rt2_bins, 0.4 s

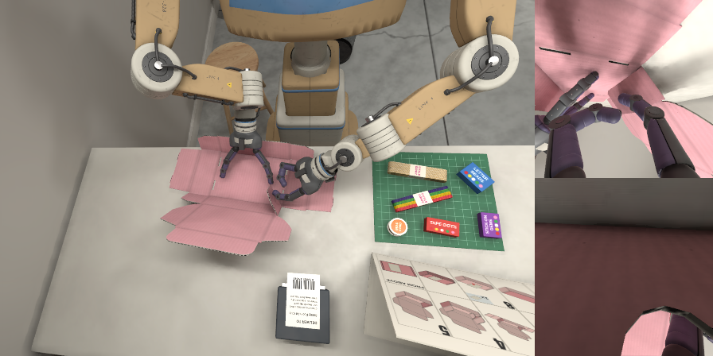R 391 -178 815, 68 -7 -73, 11 99 0, 126, tips 0 -76 146, 0 74 146. L 447 -77 857, 21 -73 -65, 96 28 0, 0, tips 0 0 146, 0 -11 108. Base. Camera 659 20 1573, -33 -16 -93, -8 99 -15

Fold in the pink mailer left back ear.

0 128 128 128 128 128 128 16 128 129 128 128 128 128 133 115 126 128 128 134 255 128 128 128 128 128 128 128 128 128
